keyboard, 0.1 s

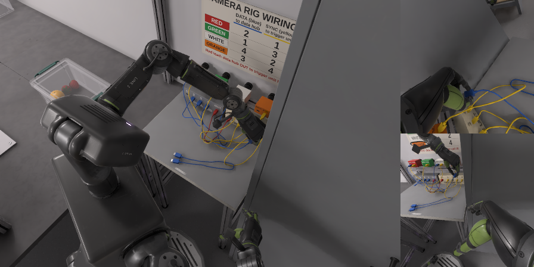R 101 949 312, -44 78 44, 71 0 70, 96, tips 15 -12 123, 21 106 124, 4 106 125, -13 107 122, -28 104 102. L 195 943 643, 16 96 23, -67 -7 74, 5, tips 13 -32 124, 17 -58 124, 7 -46 62, -10 -44 55, -22 -42 50. Base. Camera 1085, -1 81 58, 100 1 0

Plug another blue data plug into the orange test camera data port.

L> a2 f12 s14 i1 e4 l1 x5
